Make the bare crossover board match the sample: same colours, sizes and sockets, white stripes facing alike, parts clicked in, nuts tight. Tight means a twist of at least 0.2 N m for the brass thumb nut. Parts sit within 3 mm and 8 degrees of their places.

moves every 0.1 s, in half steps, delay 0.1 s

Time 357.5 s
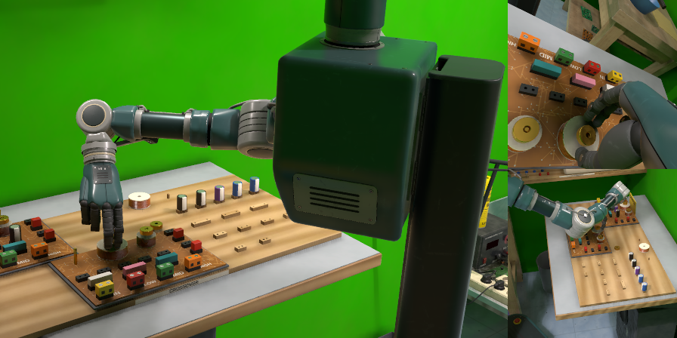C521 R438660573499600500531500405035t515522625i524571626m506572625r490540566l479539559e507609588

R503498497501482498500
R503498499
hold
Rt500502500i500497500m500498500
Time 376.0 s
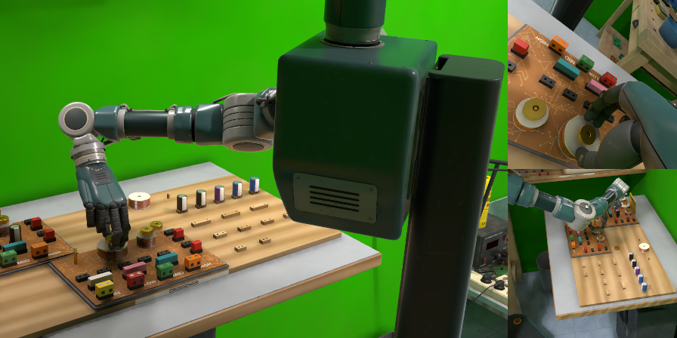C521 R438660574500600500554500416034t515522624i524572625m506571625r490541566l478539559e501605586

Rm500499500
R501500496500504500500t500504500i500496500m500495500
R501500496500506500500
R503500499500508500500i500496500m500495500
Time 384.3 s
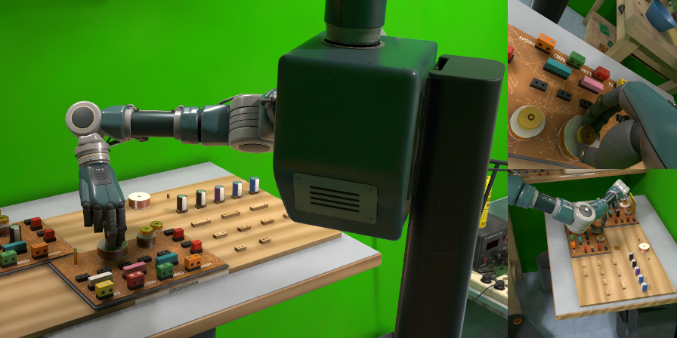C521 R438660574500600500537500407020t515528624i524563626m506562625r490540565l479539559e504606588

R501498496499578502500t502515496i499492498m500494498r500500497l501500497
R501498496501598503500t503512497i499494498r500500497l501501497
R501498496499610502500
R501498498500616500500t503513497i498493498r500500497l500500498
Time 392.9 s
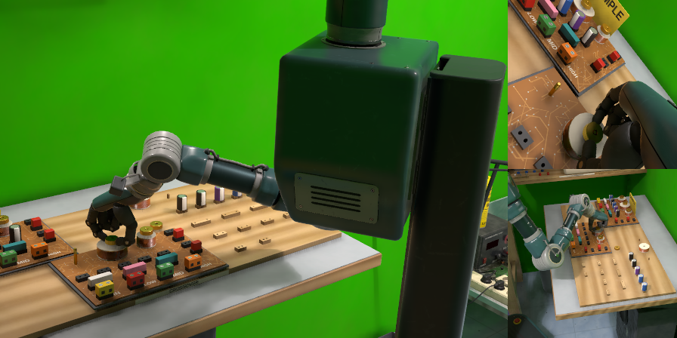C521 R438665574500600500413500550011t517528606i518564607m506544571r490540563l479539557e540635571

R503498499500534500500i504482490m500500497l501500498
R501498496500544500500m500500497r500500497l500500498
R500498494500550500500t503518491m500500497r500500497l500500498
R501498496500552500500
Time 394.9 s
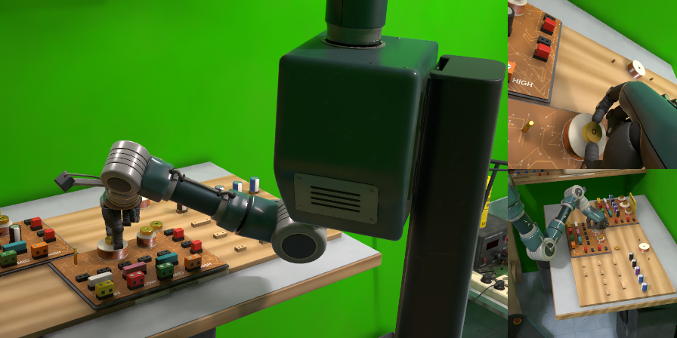C521 R439664574500600501473499596014t513526607i518566608m506545562r490542556l478541552e525642552

R501500498500452500500t502495500m500498507r500498506
R500498500500444500500t503497499m500498508l501499505
R500498500500446500500i499501499m500500506e540484551
R501498498500450500500t502500499m500501505r500500502l500500503
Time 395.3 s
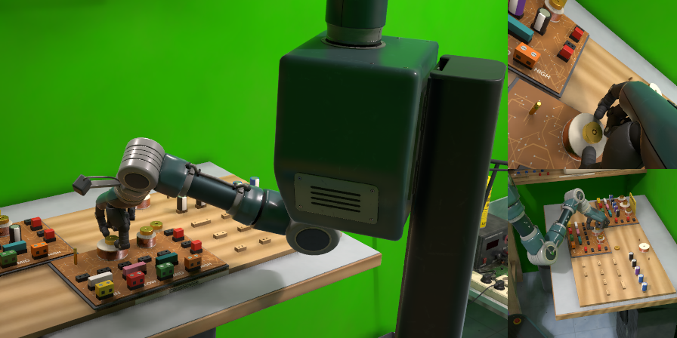C521 R438664574500600501443500582022t515521607i517573608m506542570r490540562l479540555e532641558

R501500498499456502500r500500502l500500502
R501498498499472502500r500500502
R501498498m500500501r500500502
Rr500500502l500499501
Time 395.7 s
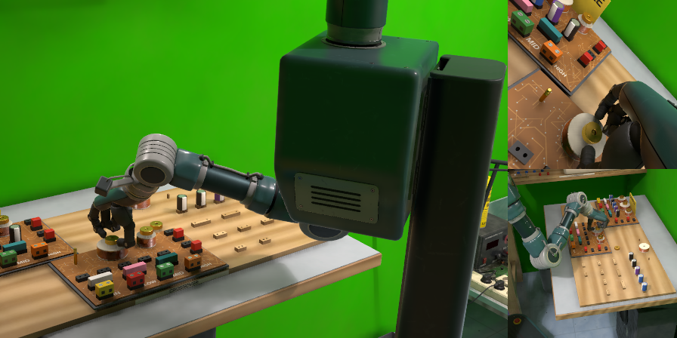C521 R438664574500600501424499565022t516521606i517573607m506544574r490540564l478540558e538638566

hold
Rt500503500i500498500l501499501
R503500497t501505500i501495500
R503502497500502500500
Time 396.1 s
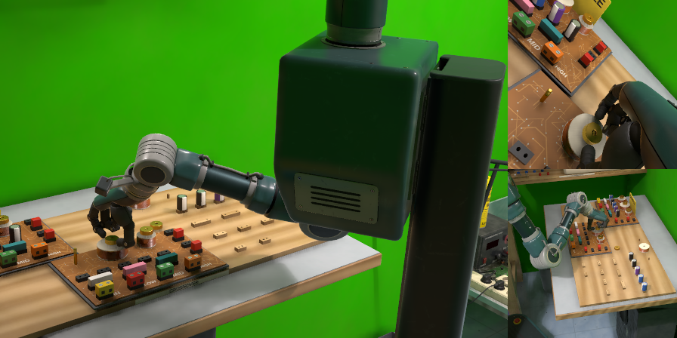C521 R438664574500600500424499565020t516522606i517572607m506543574r490540566l479539559e538638566

Ri501495500
R501500498500504500500t500502500i500495500
R501498498500504500500
R501498498500504500500t500502500i500495500
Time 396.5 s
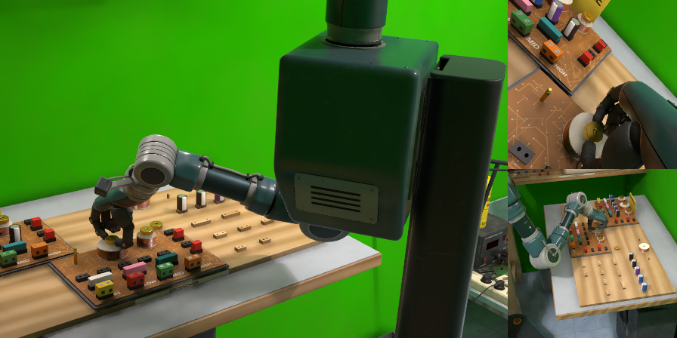C521 R438665574500600500425500566013t517527606i518565608m506543574r490540566l479539559e538638566

R501498498500504500500t500499500i500499500
R503498499500506500500t500506498i501494497m500500499r500500499l500500499
R503498497500508500500t501513494i502488493m500500497r500500497l500500497
R503498497500510500500t502518492i503484490
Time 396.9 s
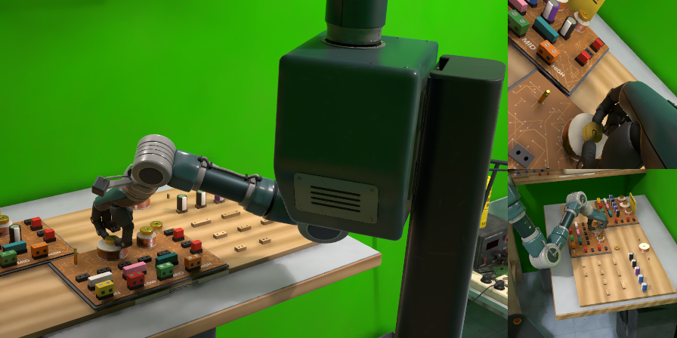C521 R438665574500600500428500569011t517528606i518564607m506543574r490540565l479539559e537639565

R503498497502518501500i503484491m500500497r500500497
R503498497502530501500t503518492i504482490m500500497r500500497l501501498
R503498497500538500500m500500497l501501498
R503498497500544500500i504481490m500500497r500500497l501501498
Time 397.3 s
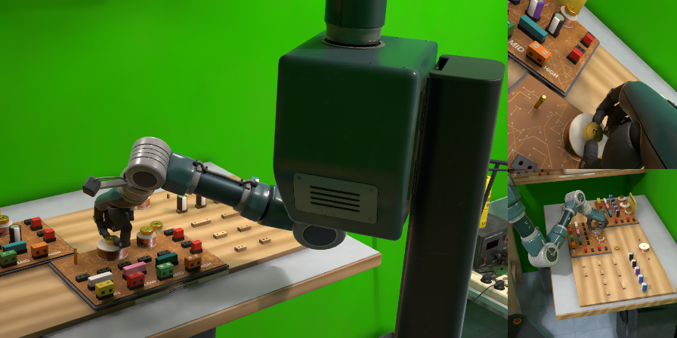C521 R438664574499600501439499579010t515529606i517564608m506543569r490540562l479540556e535640562

R503498497500546500500m500500497r500500497l500500498
R503500497501546498500
R501500496501546498500m500500497r500501498l500500498e461504472
R501500496500542500500
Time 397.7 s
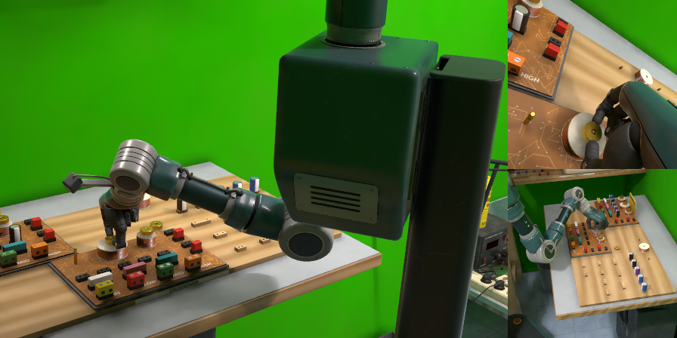C521 R439664574500600500466500594010t513529607i518564608m506543566r490540559l479540553e528642554

R501500496500528500500
R503500497t510518491m500501498r500501499l500501499
hold
hold
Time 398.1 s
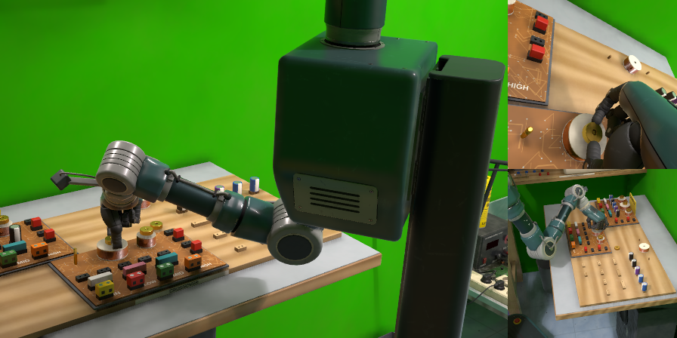C521 R439664574500600500481500598010t512529607i518564608m506544563r490541557l479541552e523642551

R503496497t504510496i501490496
R503490497t499500500i500499500m500499501l500499500
R503478497t498499500i500501500
R503466499t498498500i500502500
R501454509500494500500t499497500i500503500
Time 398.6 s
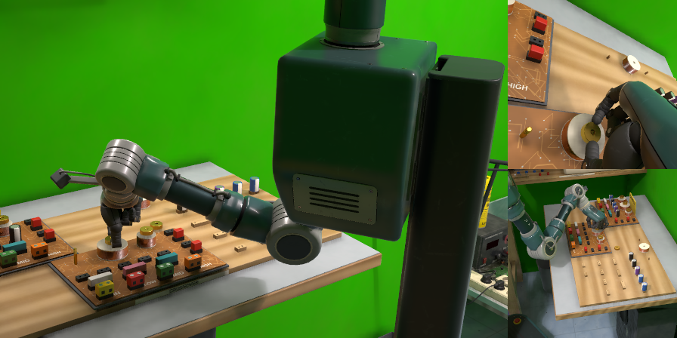C521 R439663574500600500481500598010t512529607i518564608m506544564r490541557l478540552e523642551

R501450528500486500500t501493501i499507499m500500504r500500503l501500502
R503460562500472500500t503494499i499507499m500500506r500499504l501499505
R504482590500458500500t504496499m500500506
R504496611500446500500m500500506r500499506e556470588
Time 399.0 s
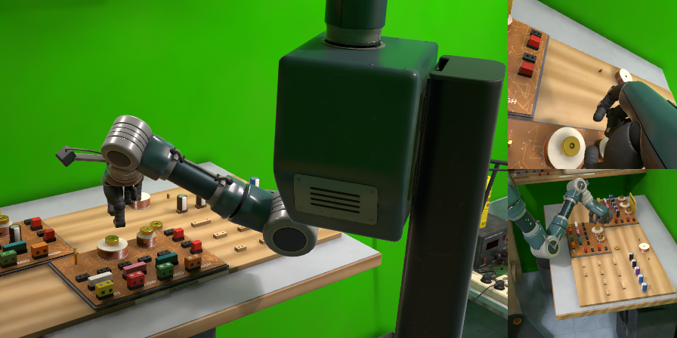C521 R439654580500600500472500596020t512522607i517570608m506543567r491541559l479540554e523640557

R505500615500438500500t502500500m500500505l500500502
R507498614502434501500t502500500r499501503l500500502
R508498610501434503500r499500502
R508498612499436502500l500500502
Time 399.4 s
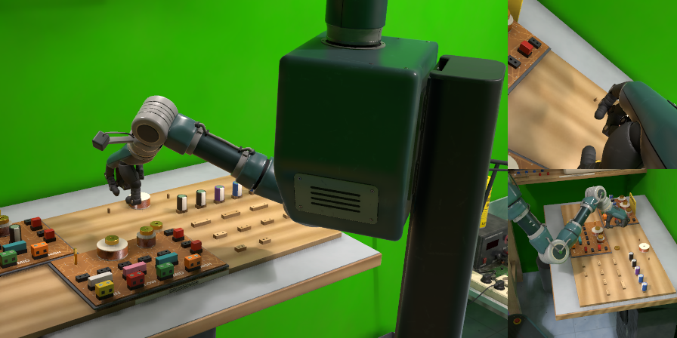C521 R440654603501600500435501576022t516521606i517573607m506543574r490540565l479539557e534633574

R506496611499442502500r500500501
R505494601501452503500
R508494585501462503500
R507496561499474502500
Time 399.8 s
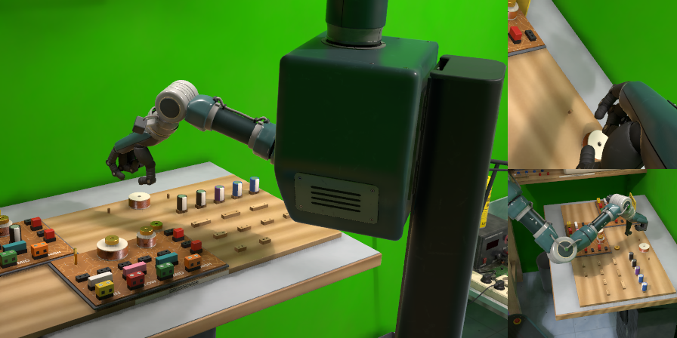C521 R441653626501600500410501544022t517521606i517573607m506543574r490540566l478539559e538622588

R505498542499484502500
R504500520
R504498508502496501500
hold
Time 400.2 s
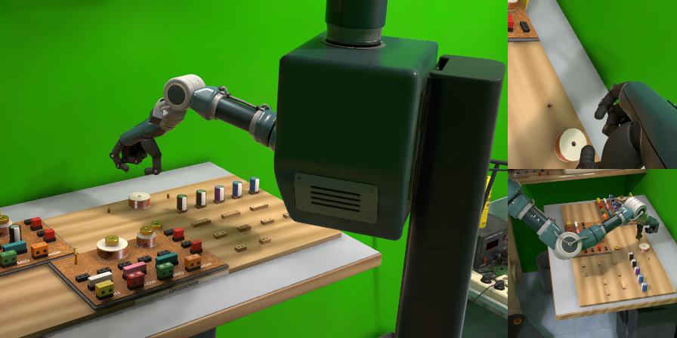C521 R442653636500600500405500532022t517521606i517573607m506543574r490540566l478539559e537617591

R501498496
hold
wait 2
R499500496
hold
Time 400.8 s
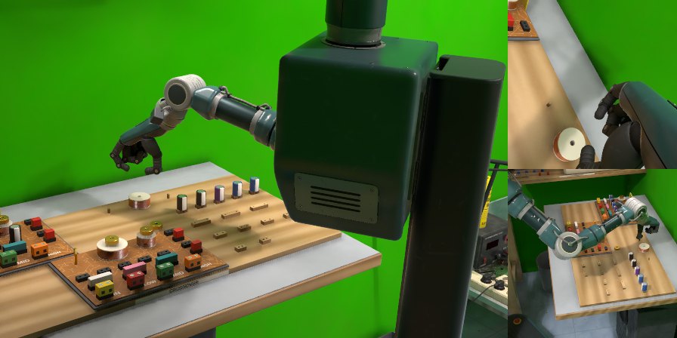C521 R442653636500600501405500531022t517521606i517573607m506543574r490540566l478539559e537617592

hold
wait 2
Rt500499504i499503506m500500505
Rt501490513i500513515m499502521
Rt500478517i501525516m498522542
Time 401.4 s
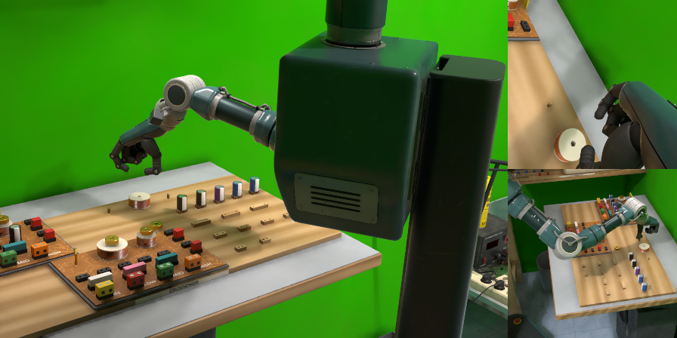C521 R442653636500600501405500531022t517521607i517574609m506543575r490540566l478539559e537617591

Rt499471512i507526510m500555544
Rt499476504i507518502m501554529
Rt499487500m502541509
Rt499495499i502503499m501518500
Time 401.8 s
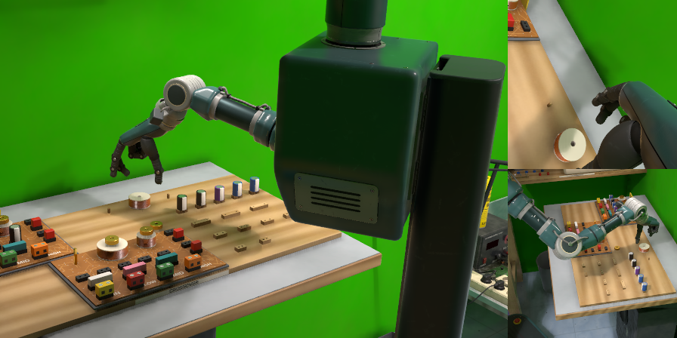C521 R442653636500600501405500531088t516493624i522603625m505588625r490540566l478539559e537617591

hold
Rt499502501i500496501m500499500
R503504497t499508501i500489501m500491500
R504514499t500513501i500484501m500488500
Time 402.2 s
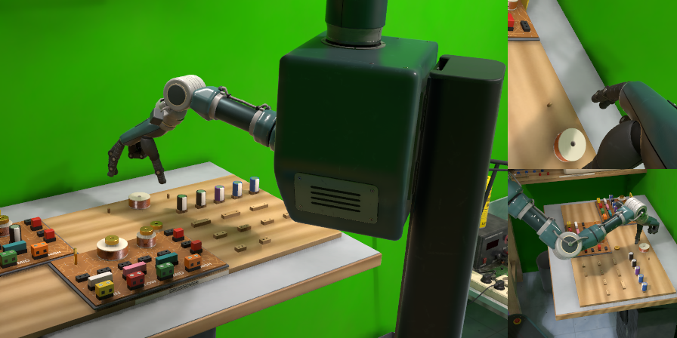C521 R442653636500600501405500531096t515488623i523605624m506605625r490540566l478539559e537617591

R504522499t500514501i500487500m500489500
R504526499i500495500m500488500
R503528499i500495500m500495500
R503528499t500502498m500495500
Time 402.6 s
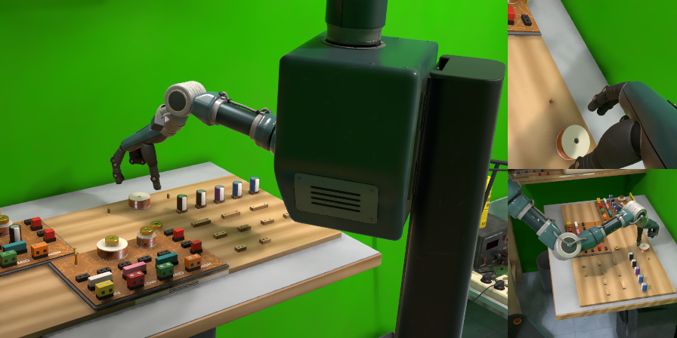C521 R442657636500600500405500531071t515504626i523589625m506591625r490540566l478539559e537618591

R503528497t500498500
R503528497t501510500i500493500m500492499r500500498l501500499
R501526498t500503500i501500500m500499500r500500499l501500500
R501524498t500508500i500496500m500497500
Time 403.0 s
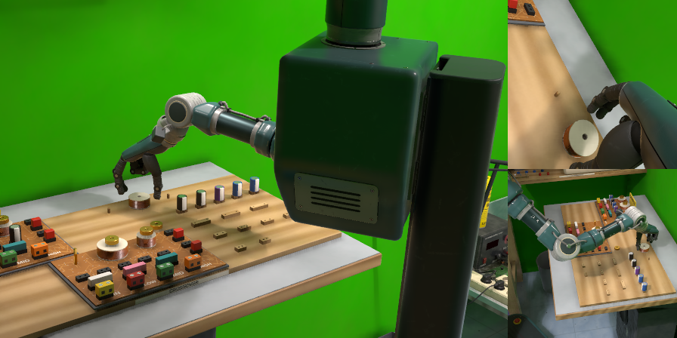C521 R443664636500600500405500531064t515505625i523584625m506585625r490540566l479539559e537620589

R501514498t500498499i500503500m500503500r500500501l500500501
Rm500502500
hold
R501498496t500499500
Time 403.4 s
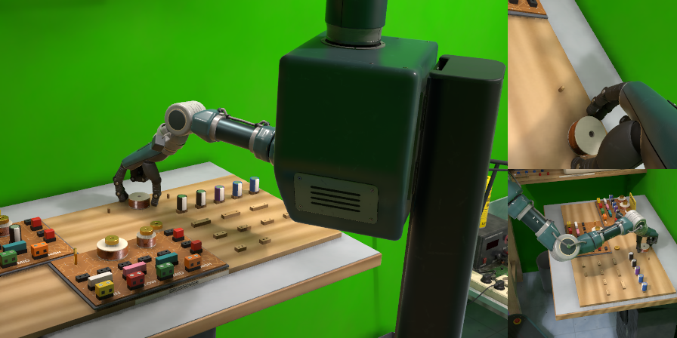C521 R442667637500600500405500531060t515509624i524584625m506585625r490540566l479539559e537621588

Rt500503500i500498500m500498500
Rt500506500i500495500m500495500
Ri500495500
Rt500505500i500495500m500495500
Rt500504500i500495500m500495500
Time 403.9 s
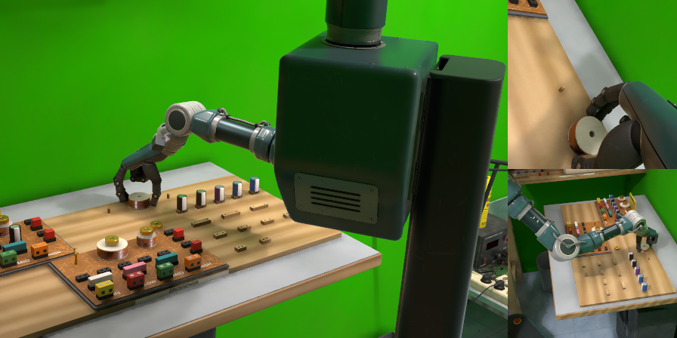C521 R442667636500600501405500531054t515513624i524581625m506581625r490540566l479539560e537621588

Rt500504500i500495500m500495500
Rt500504500i500495500m500495500
Rt500499500i500495500m500495500
Ri500499500m500495500
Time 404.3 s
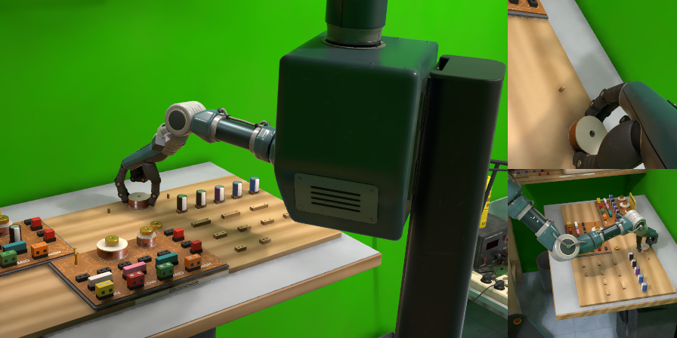C521 R442667636500600501405500531044t515516624i524575625m506576625r490540566l479539560e537621588

Rt500506499i500498499m500498499r500500499
R501498498t501515498i500496499m500497498r500500497l500500498
R501496498t501522497i499492499m500494498l501500497
R501494496t501519497m500493498r500500497
R501486496t501518497i499489498m500491498r500500497l501501497
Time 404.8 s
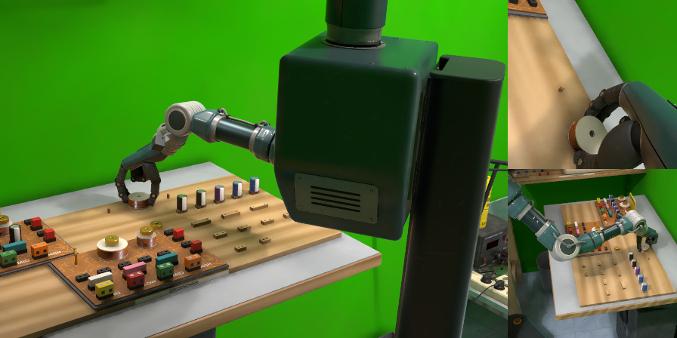C521 R442667637500600501405500531041t515518624i524574625m506574625r490540564l479539558e537621588

R501476498m500490498r500500497
R501456496r500500497l500500498
R500438487500498500500r500500497l500500498
R491434457500490500500
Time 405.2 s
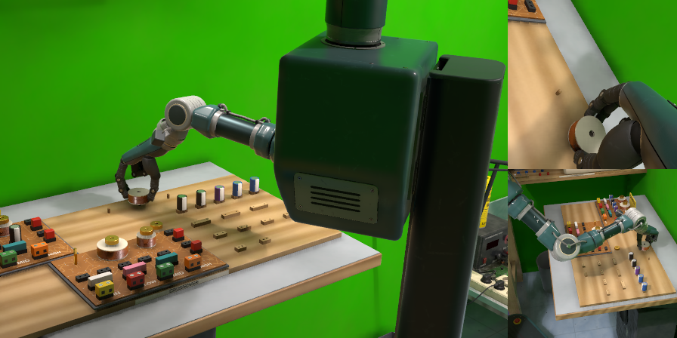C521 R442663636500600501405500531040t515518624i524574625m506574625r490540561l479540555e537620589

R482448420500484500500r500501497l500501498
R472470392500478500500
R470488379500474500500
R467498369498470499500r500501499l500501499
